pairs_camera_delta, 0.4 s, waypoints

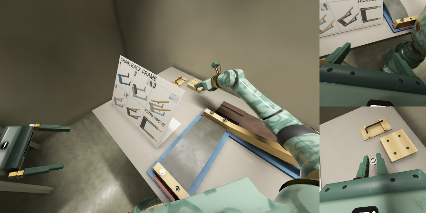R 238 -134 663, -40 -5 91, 83 -43 34, 20. L -312 127 341, 74 17 66, 30 78 -54, 110. Base. Head -14 49. Camera 512, 0 -66 -75

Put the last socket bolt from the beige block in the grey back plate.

R: position x=-5 y=+7 z=-5 rotation rx=-0.4 ry=-0.5 rz=-0.3 grip=-9 | L: position x=+0 y=+0 z=+0 | base forward=+0 left=+0 turn_left=+0.1 | head pan=-0.1 tilt=+0.0
